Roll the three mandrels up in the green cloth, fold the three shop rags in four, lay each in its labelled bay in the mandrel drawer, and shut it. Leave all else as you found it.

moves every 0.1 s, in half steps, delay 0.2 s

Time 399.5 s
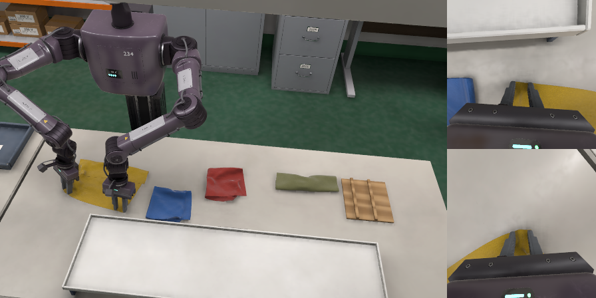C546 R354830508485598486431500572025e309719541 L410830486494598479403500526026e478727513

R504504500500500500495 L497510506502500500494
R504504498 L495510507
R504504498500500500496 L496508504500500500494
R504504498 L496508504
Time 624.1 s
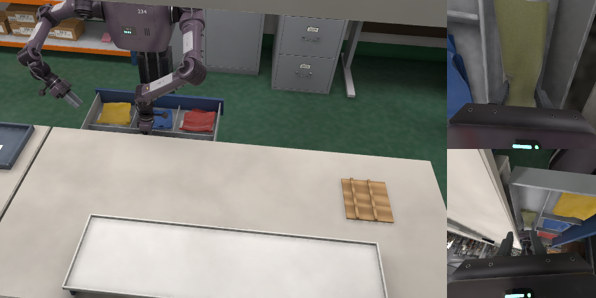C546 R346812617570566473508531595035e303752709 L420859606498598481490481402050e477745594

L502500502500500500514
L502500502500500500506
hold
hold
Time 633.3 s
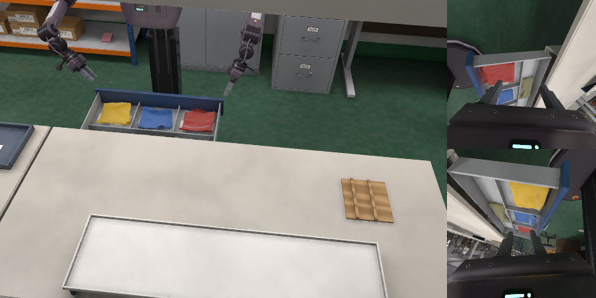C546 R353812668570566472508532595035e309752757 L512808639459584465493459409080e552721730

hold
hold
hold
hold
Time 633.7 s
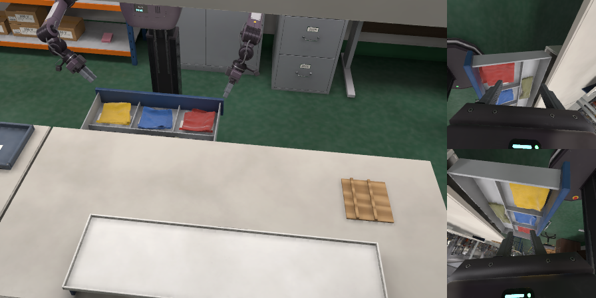C546 R352812666570566473507531595035e308752757 L512808637459585465493459409080e552721730

hold
hold
hold
L498500504500500500496
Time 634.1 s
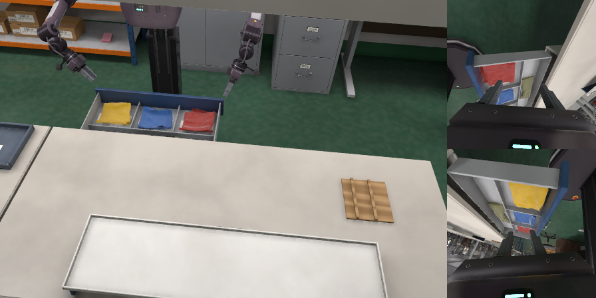C546 R352812666570566473508531595035e308752757 L512808637459585465493459409080e552721730

L490506517502500502500
L479514534506502503487
L467524554511502505500
L459534568513502505491
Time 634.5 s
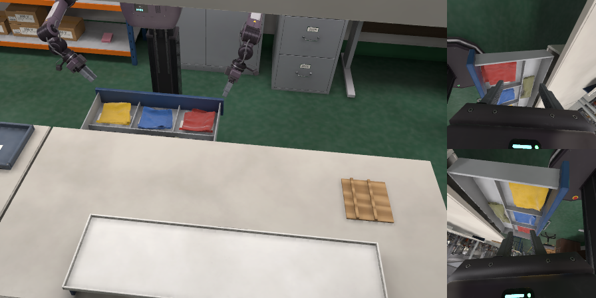C546 R352812666570566473507531595035e309752757 L510810641458585468493461408067e552721731

L455538577515502505500e495498515
L456538581515502507491e497500514
L458536579515502507500e497496508
L459534574515502507492
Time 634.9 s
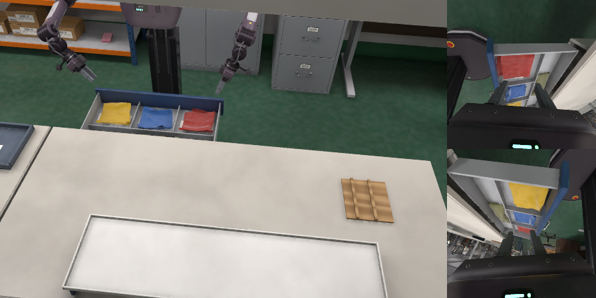C546 R352812666570566473508531595035e309752757 L500818657454586477493471405048e551720734

L455532571515504507500e506480479
L449532569513504505500e510470463
L443532558500500500500e510470457
L438534548485498495495e509480451
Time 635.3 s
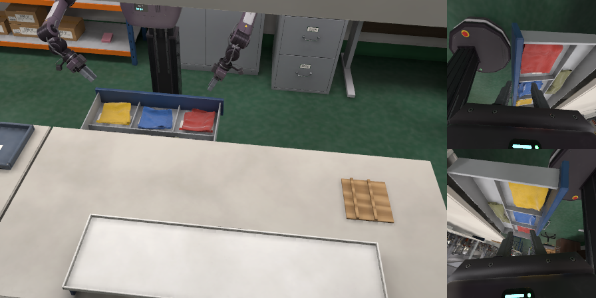C546 R352812666570566473508531595035e308752757 L488827674450586488492481402040e552716730

L434534543479498494500e509498431
L434534541479496492500e509526407
L434534539479496492500
L433534535479496492497e488592395
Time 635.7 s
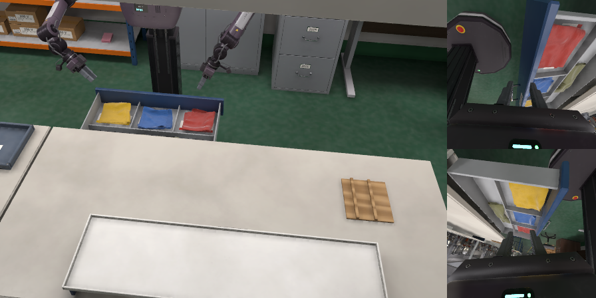C546 R352812666570566473508531595035e308752757 L475834682454586476492470405035e554716715

L433532531477498492507e474622416
L427530529477496492500e459644450
L428526519479494492500e446644483
L431524511479494492500e436634504
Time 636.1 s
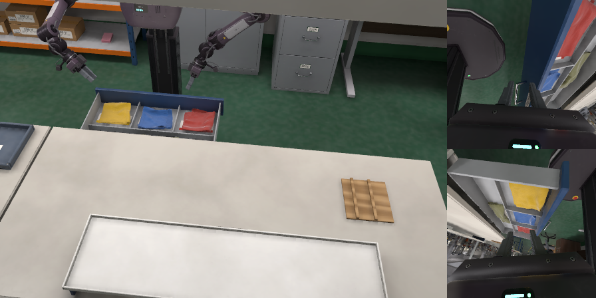C546 R352812666570566473508531595035e308752757 L458842689460583460492454412032e549741697

L432522505479494490500
L434522503479494490500e421612530
L434520501479494492500e423596552
L438518502479494492500e426578568
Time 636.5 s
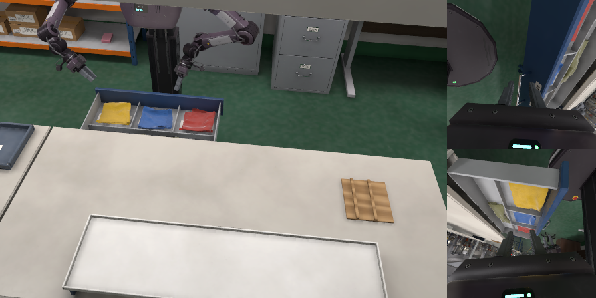C546 R352812666570566473508531595035e308752757 L443847690467578446493441419032e534768700

L450514503483494494500e438554564
L462510502487496495500e455534551
L480506500e476518526
hold
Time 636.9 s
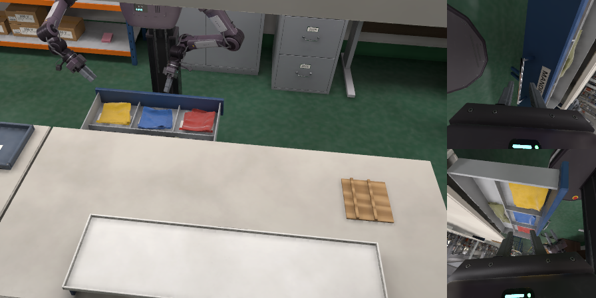C546 R352812666570566473508531595035e308752757 L432850691473573437492433426032e520781713

hold
hold
hold
hold
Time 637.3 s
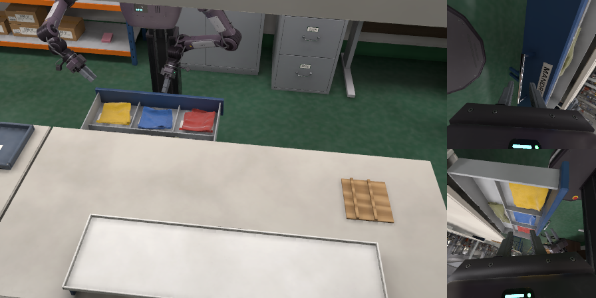C546 R352812666570566473508531595035e308752757 L432850690473573437492433426032e519782714

L498504496
L497510492e499500508
L495516488e498500516
L495520486e495502509
L494520482
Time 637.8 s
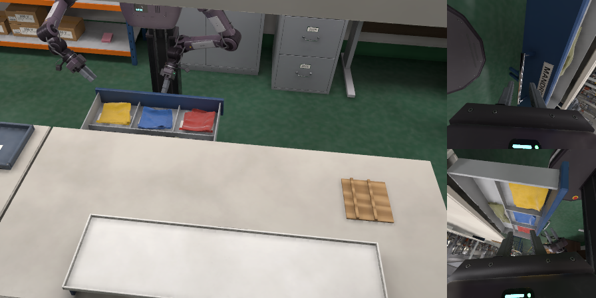C546 R352812666570566473508531595035e308752757 L432852689473573437492433426032e519782716

L494520482
L497516486
L497510490
hold
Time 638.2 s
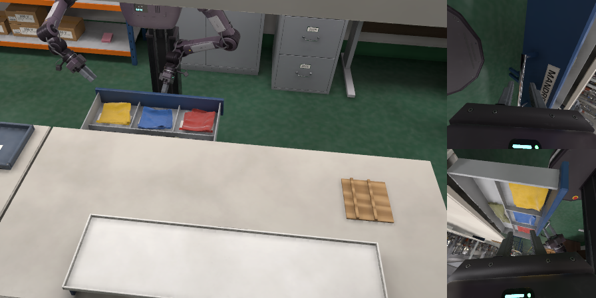C546 R352812666570566473508531595035e308752757 L430856685473573437492433426032e517783715

L500500500
L500500502500500500468
hold
hold
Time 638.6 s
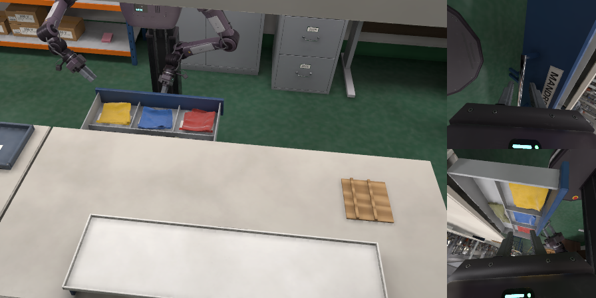C546 R352812666570566473508531595035e308752757 L429857684473573437492433426032e517783714

hold
hold
hold
hold
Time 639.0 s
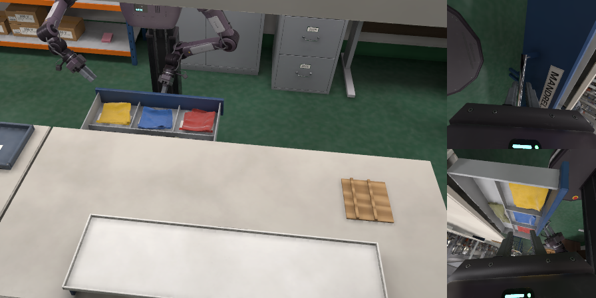C546 R352812666570566473508531595035e308752757 L429857685473573437492433426010e517783714

hold
L501496490498500500500
L500496480496500500500
L499496466492500501500
L500498458490500501500
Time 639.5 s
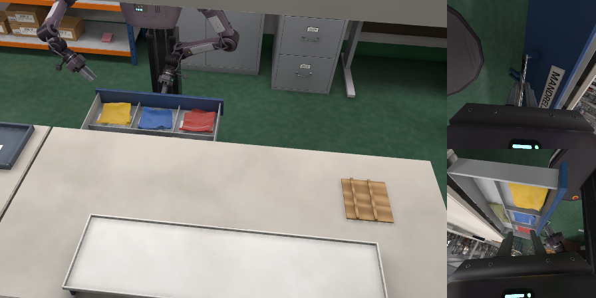C546 R352812666570566473508531595035e308752757 L429857682473572436492432427010e517783714

L498498456490500503500
L498498456492500501500
L498498456492500501500
L500498456492498501500
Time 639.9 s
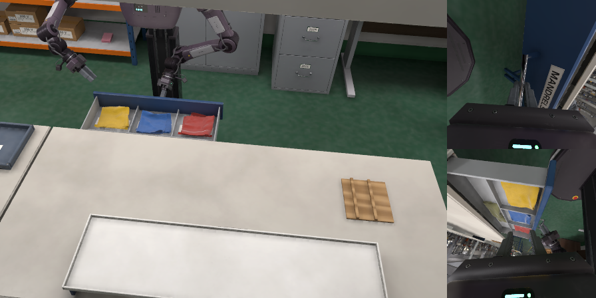C546 R352812666570566473508531595035e308752757 L428857674472569433493429430010e516783711

L498498456490498501500
L498498456490500501500e492502479
L498498456492500501500
L497498454492500501500
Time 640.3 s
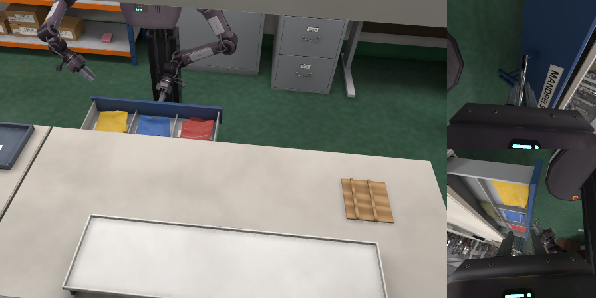C546 R352812666570566473508531595035e308752757 L427857665472564429493425435010e515784707

L497498450492500501500
L499498448494500501500
L499498448494500501500
L497498450492500501500
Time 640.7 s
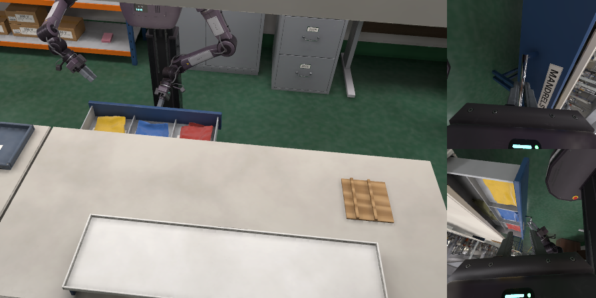C546 R352812666570566473508531595035e308752757 L426857653472561426493422438010e514784703

L497496450492498501500
L497496450494498501500
L497496450494500501500
L499494450492500501500e491500475
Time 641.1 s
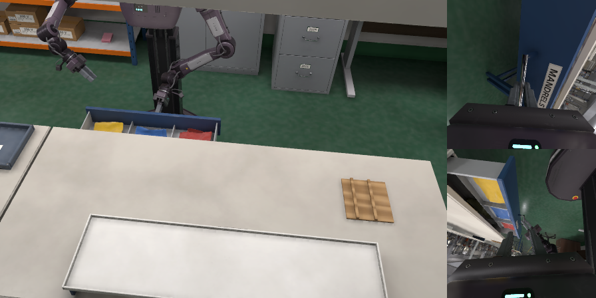C546 R352812666570566473508531595035e308752757 L425857643472558424494419441010e512784700

L499494450492500501500
L497494448492500501500
L499494448492500501500
L499492452
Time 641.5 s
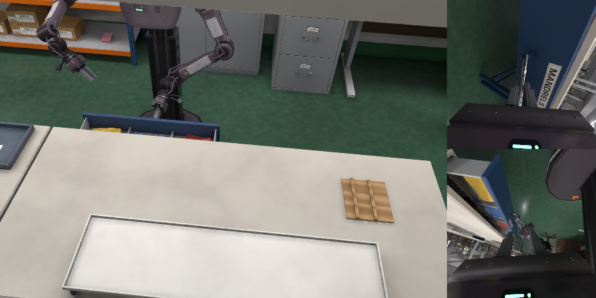C546 R352812666570566473508531595035e309752757 L424857632471554421494417445010e510784695

L500494458496500500500
L500494462
L500496464496498500500
L501496466
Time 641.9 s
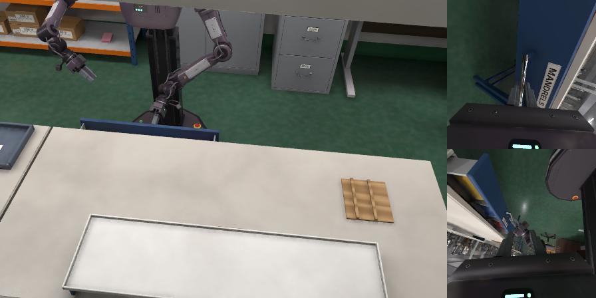C546 R352812666570566473508531595035e309752757 L423857622471552420494416447010e508784692

L501496466496500500500
L503496466
L502496464
L502496464496498500500
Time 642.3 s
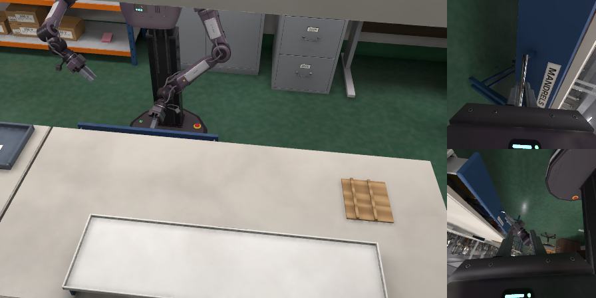C546 R352812666570566473508531595035e309752757 L422857614471551419495415448010e506784689

L502496464
L503498466
L503498466e488496481
L505498465
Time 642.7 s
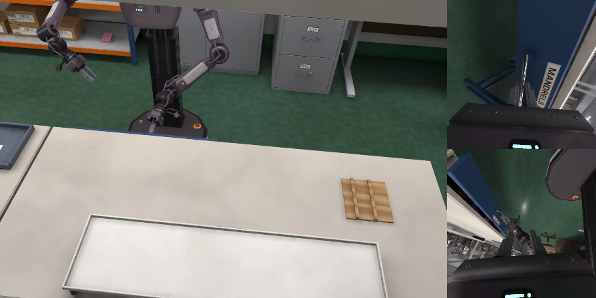C546 R352812666570566473508531595035e309752757 L421857607471550419495414449010e504784686

L505498471496498500500
L504498480
L505498489
hold
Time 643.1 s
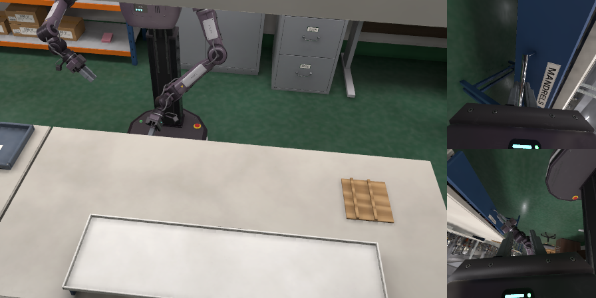C546 R352812666570566473508531595035e309752757 L420857601471549418495414450010e502783683

hold
L508498497
L508498495
L507498491
L507498487
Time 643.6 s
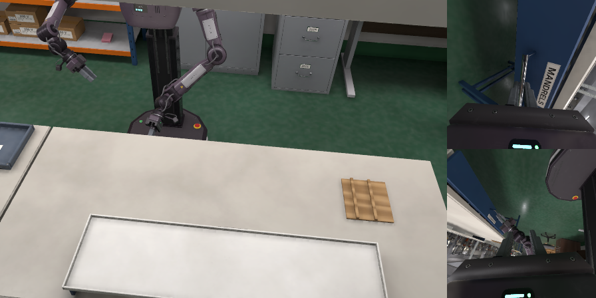C546 R352812666570566473508531595035e309752757 L420857600471549418495413450010e501783683

L505498485
L505498487
L505498489
L505498491
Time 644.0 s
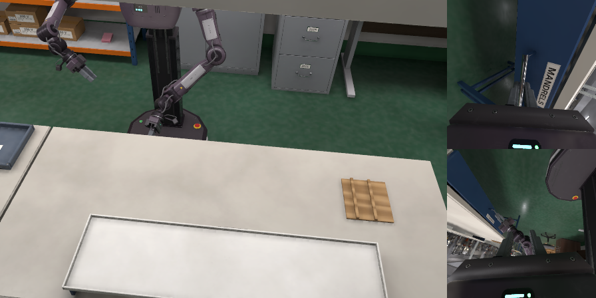C546 R352812666570566473508531595035e309752757 L420857597471549418495413450010e500783682

L505498491
L505498489
hold
hold
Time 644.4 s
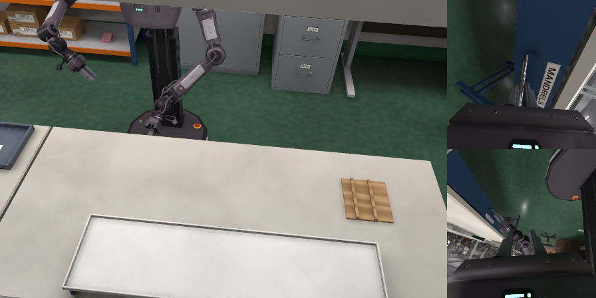C546 R352812666570566473508531595035e309752757 L420857597471549418495414450010e500783682

R502498500500500500506 L507498491500498500515
R502498500500500500512 L507498493500498500522
hold
hold
hold
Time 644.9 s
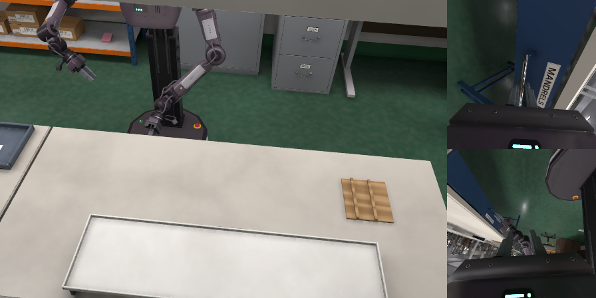C546 R352812666571565473508531595043e308752757 L420857597471550418495414450010e500783682

hold
hold
R502498504500500500506
hold
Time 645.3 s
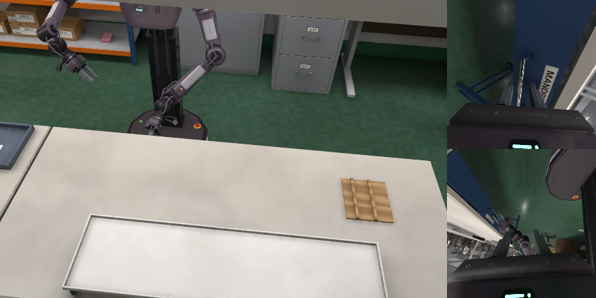C546 R352812666571566473508531595047e309752757 L421857595471549418495414450032e500783681

R502500502500500500507 L502498504
L505496510500500500504
R502498502500500500506 L508490519
L511484527
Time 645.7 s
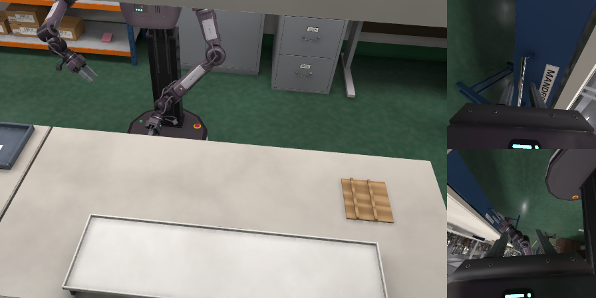C546 R352812666571565473508531595060e309752757 L421856596471549418495414450032e500783682

R502498502500500500506 L513478533
L518478536
R500498502498500502507 L518478538500502500511
L528474543502502502500
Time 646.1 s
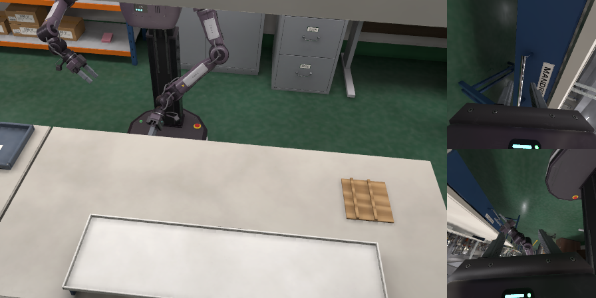C546 R352812666571565473508531595072e308752757 L423853602471549418495414450036e507782685

R502498502500500500506 L541470550508502501514e562472514
L549468551510502501500e570462513
R502498502500500500506 L553466549512502503515
L555466551512504503500
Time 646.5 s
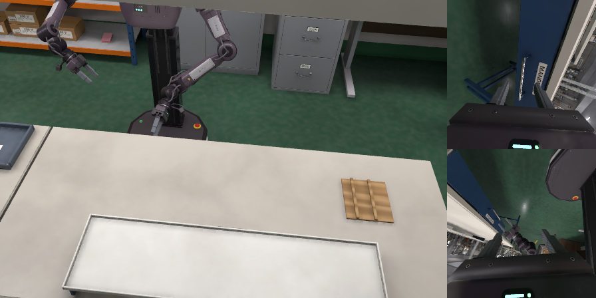C546 R352812666570566473508531595085e309752757 L432846614470553421495416446061e520776688

R502500502500500500507 L557464551512504503515
L557466551512504503500
R500498502500500500506 L555468551512504503514
L555470551512502503500
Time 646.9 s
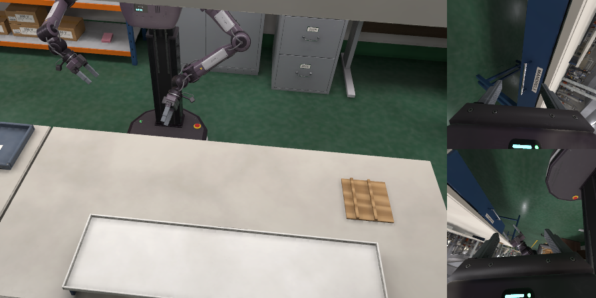C546 R352812666571565473508531595098e309752757 L444838625467560428495422438090e535764693

R502498502500500500506 L553470549512502501507
L542476542510504501500
L531482531508502501500
L518490516
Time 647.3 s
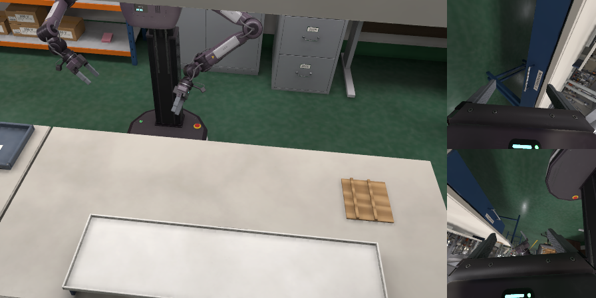C546 R352812666571565473508531595110e309752757 L455832635464566434494428431110e546749698

hold
hold
hold
hold
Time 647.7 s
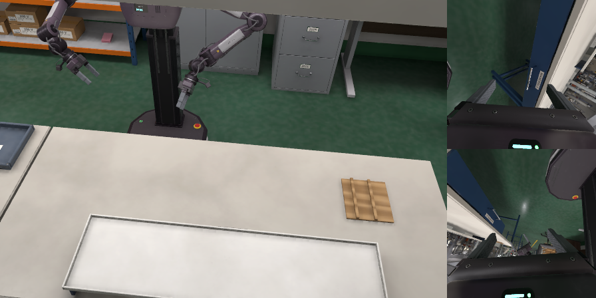C546 R352812666571565473508531595110e308752757 L457831637464568435494429429110e547746699

hold
L502500502
hold
hold
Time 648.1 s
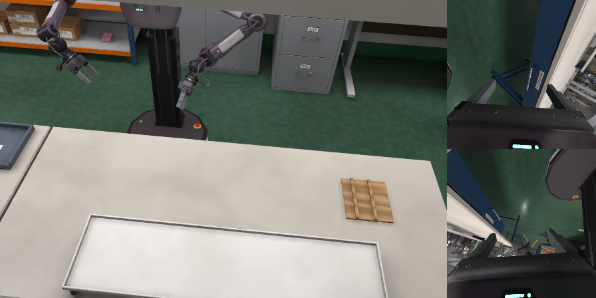C546 R352812666571565473508531595110e308752757 L457831637464567435494429429110e547746699

hold
hold
hold
hold
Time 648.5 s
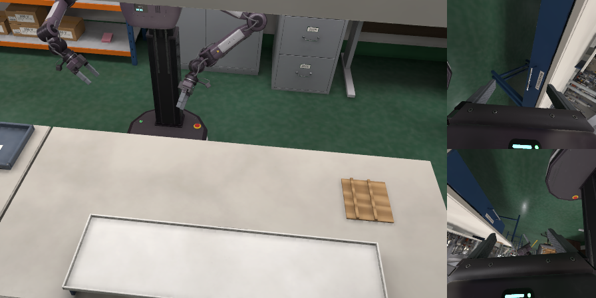C546 R352812666571565473508531595110e308752757 L457831637464567435494429429110e547746699

done
